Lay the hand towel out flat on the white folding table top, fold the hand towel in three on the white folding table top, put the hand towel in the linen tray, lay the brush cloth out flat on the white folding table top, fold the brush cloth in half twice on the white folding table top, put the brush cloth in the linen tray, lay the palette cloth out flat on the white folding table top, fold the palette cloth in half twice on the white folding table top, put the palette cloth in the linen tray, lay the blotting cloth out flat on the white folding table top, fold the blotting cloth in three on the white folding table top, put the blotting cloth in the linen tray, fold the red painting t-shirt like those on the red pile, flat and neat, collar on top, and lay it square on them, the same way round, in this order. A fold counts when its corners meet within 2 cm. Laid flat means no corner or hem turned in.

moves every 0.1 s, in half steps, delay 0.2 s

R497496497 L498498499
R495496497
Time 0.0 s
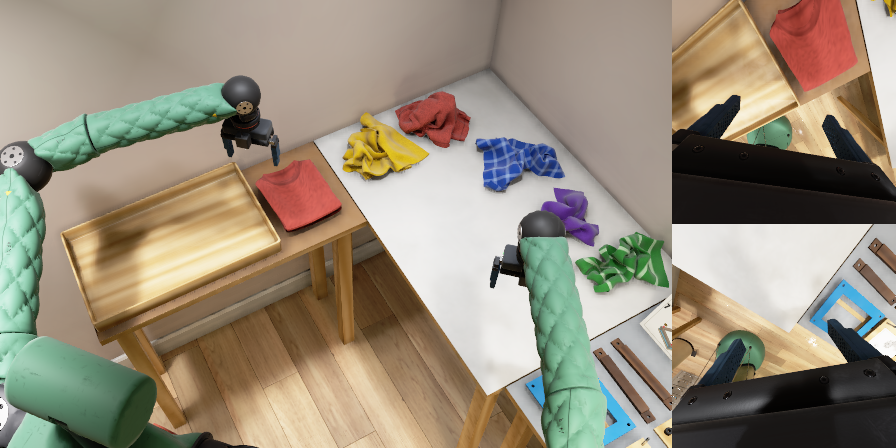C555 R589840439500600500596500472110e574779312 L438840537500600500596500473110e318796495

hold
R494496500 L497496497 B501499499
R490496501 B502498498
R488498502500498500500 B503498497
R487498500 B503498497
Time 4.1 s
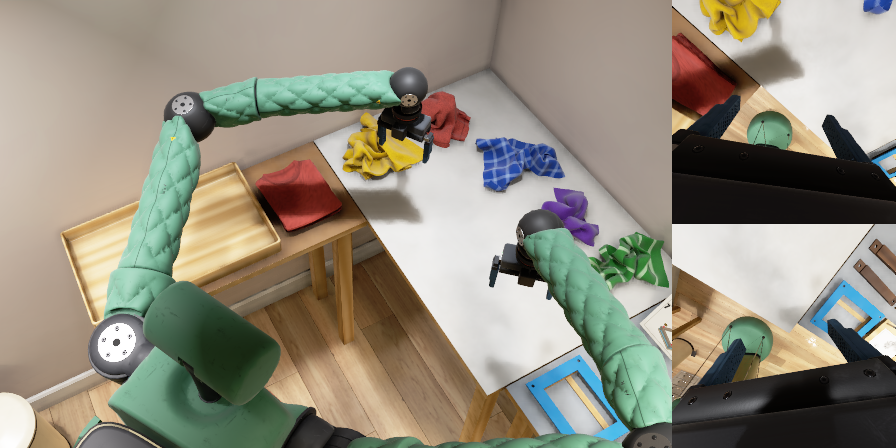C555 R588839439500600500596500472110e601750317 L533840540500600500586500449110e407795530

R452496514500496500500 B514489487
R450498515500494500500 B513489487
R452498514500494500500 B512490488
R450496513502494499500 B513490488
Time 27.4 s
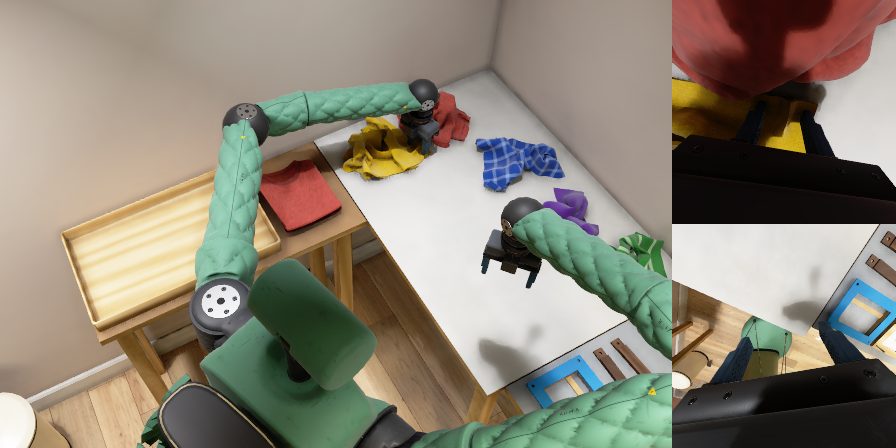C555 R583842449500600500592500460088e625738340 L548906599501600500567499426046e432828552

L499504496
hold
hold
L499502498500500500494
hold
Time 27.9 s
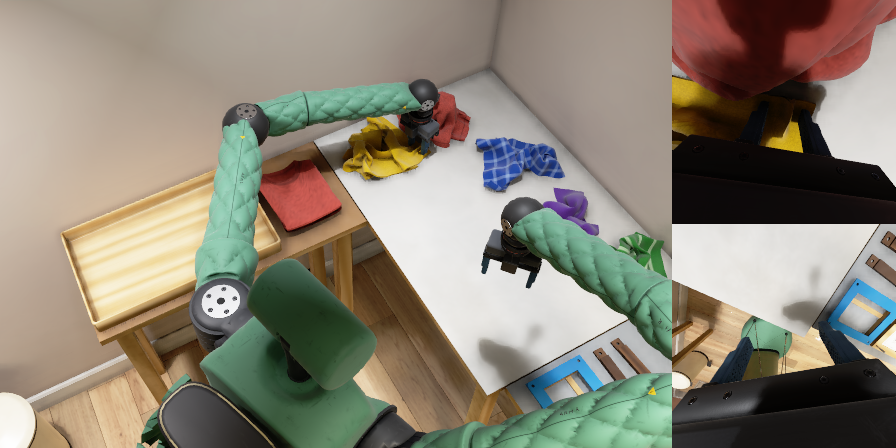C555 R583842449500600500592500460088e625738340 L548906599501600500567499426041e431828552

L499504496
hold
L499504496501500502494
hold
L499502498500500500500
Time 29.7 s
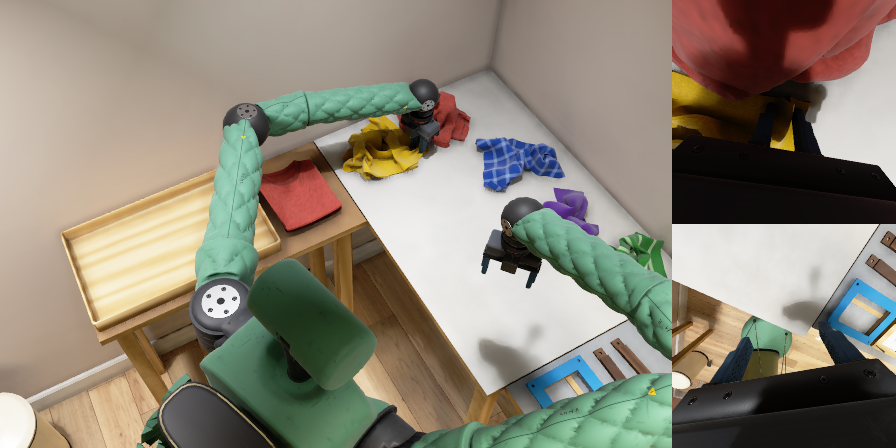C555 R583842449500600500592500460088e625738340 L548906599500600500568500426024e432828552

hold
L499502496
hold
L499504496500500500494
hold
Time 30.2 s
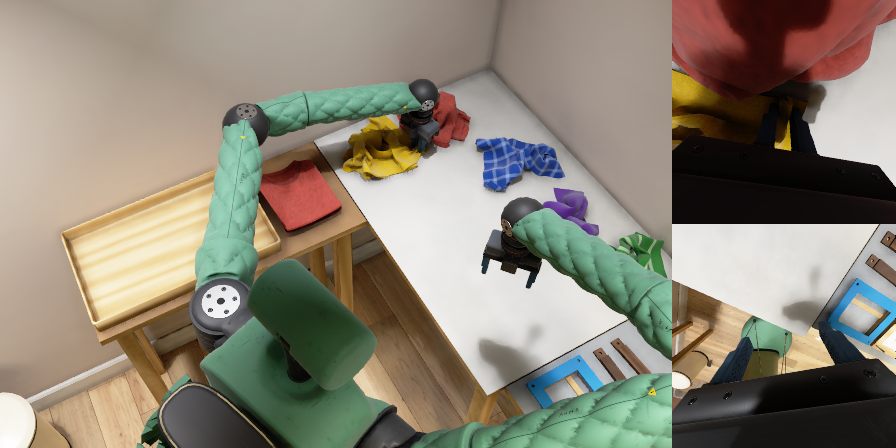C555 R583842449500600500592500460088e625738340 L548906599501600500568499426017e432828552

hold
hold
L499502498501500502495
hold
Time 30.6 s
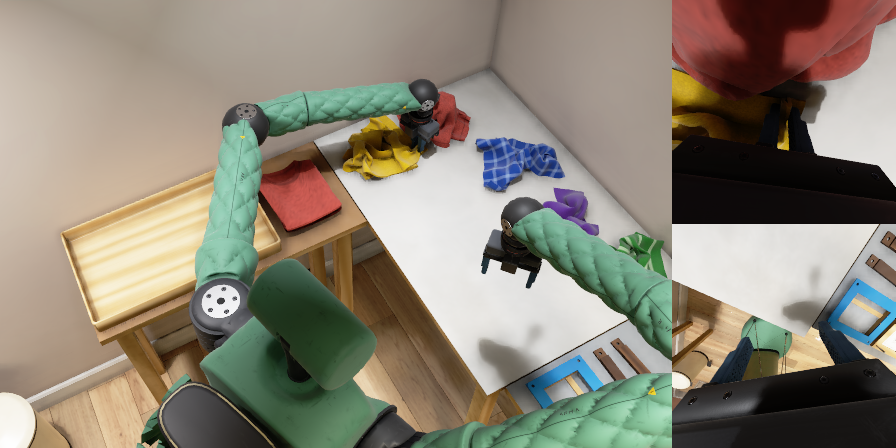C555 R583842449500600500592500460088e625738340 L548906599501600500568499426013e431828552

L499504496500500500500
hold
hold
hold
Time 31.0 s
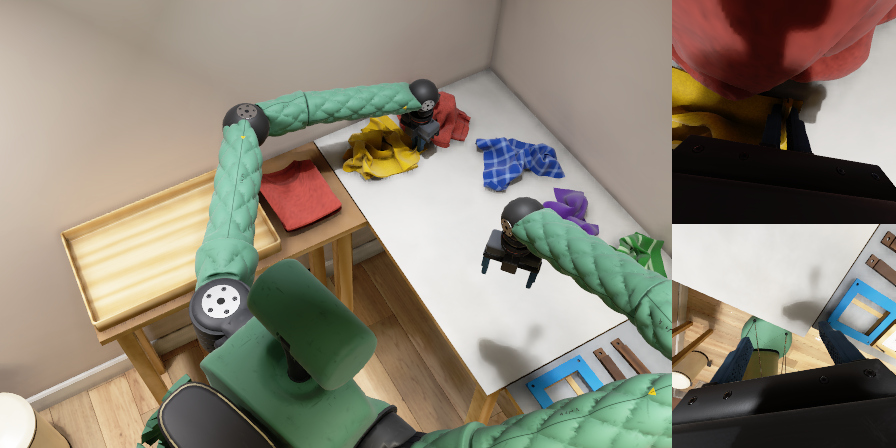C555 R583842449500600500592500460088e625738340 L548906599500600500568500426009e432828552

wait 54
R497500503500502500473e510514520 L499490496
R493504511500504500483e516522531 L500476494
R490506516500506500500e517526535 L501466496
R488506516500506500500e517526535 L501460496
R484506517501506502511e524534539 L503456495
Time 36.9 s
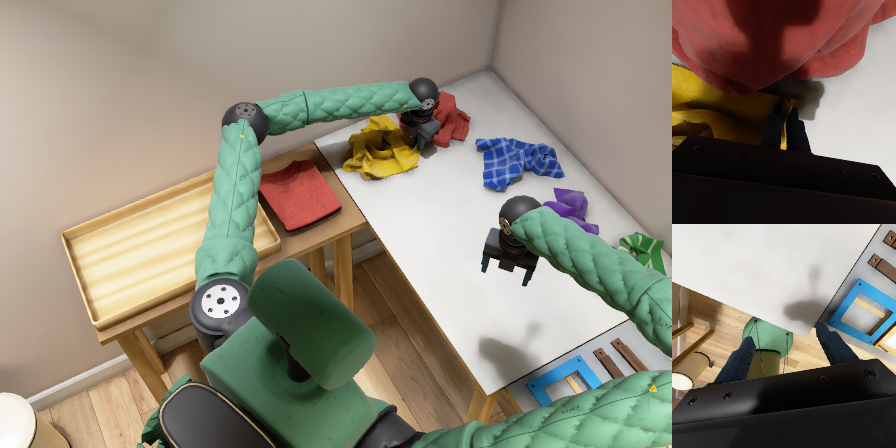C555 R582843451500600500591500458071e626739342 L548903599500600500568500426008e431827552

R481506520502508501512e530544545 L505452494
R476512530502510499500e532554559 L512446492500492500500
R470518540500512500500e522552573 L517442493500484500500
R470516545500512500500e524560574 L521442494500480500500
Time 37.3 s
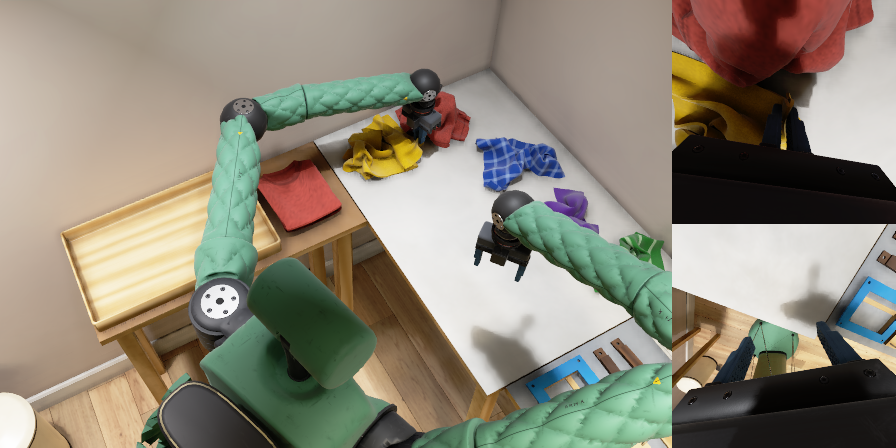C555 R578845456500600500588500453083e630745348 L549894598500600500568500427008e431823552

R469514543500512500500e538588572 L520444492500480500500
R470514538501512502496e550620569 L520444490500482500500
R473514535502510501500e552640568 L520448490500484500500
R482508524502508499500e541620552 L517456493501486502500
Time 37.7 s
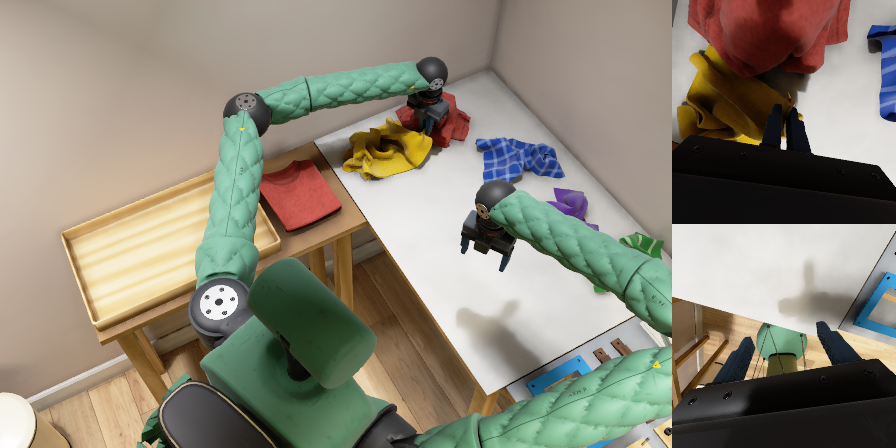C555 R572848465500600499584500446083e636757361 L553883597501600500578499437008e433819552

L515456493500486500500
L512456492500486500500
L508466491500490500500
L505482494
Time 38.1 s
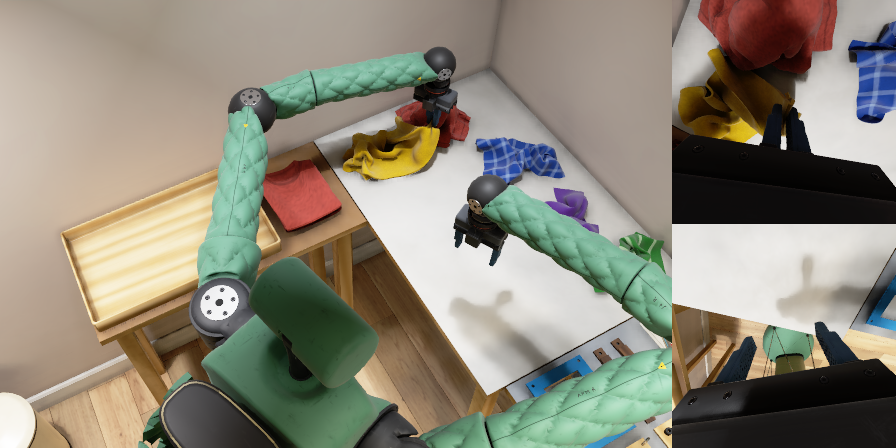C555 R569850470500600500581500442079e643777370 L557874596501600500584499445008e437815551

hold
hold
hold
hold
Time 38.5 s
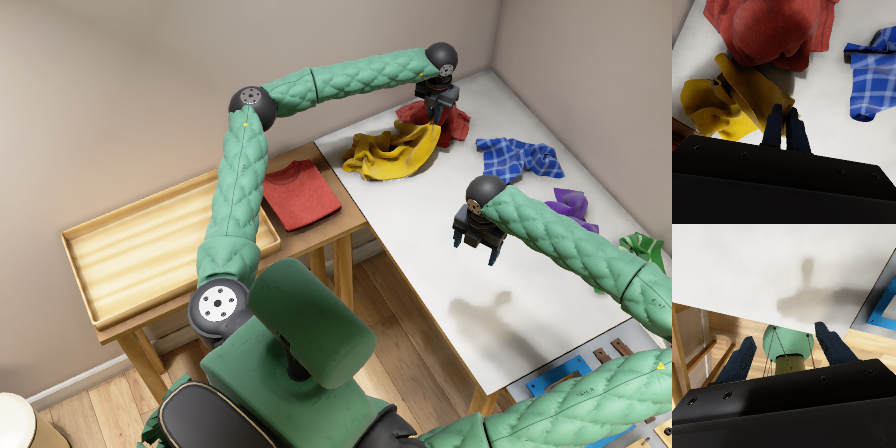C555 R569850470500600500581500442079e643777370 L557872596500600500585500448008e438813551

hold
R498494494
hold
hold
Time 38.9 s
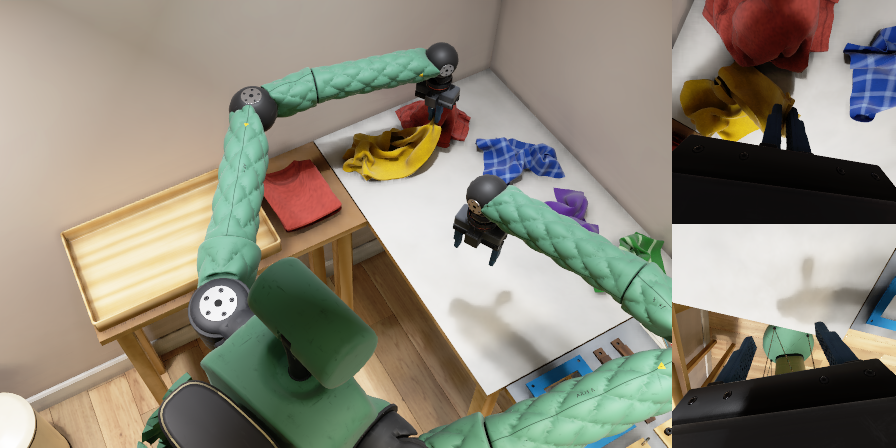C555 R569850470500600500581500442079e643777370 L557872596500600500585500448008e438813551

hold
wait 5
L513470494500490500500
L526442490500482500500
L534426488500478500500
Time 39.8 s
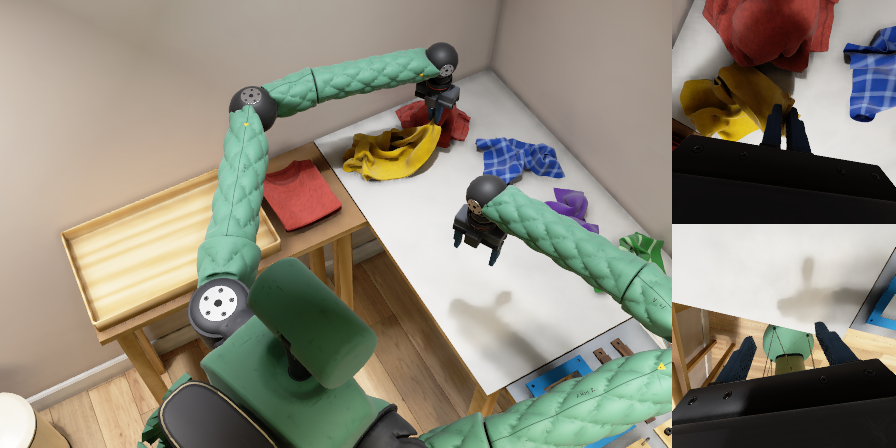C555 R569850470500600500581500442079e643777369 L557872596500600500585500448008e438813551

L533428490500476500500
L533430492500476500500
L529430493502478499500
L533430492502478499500
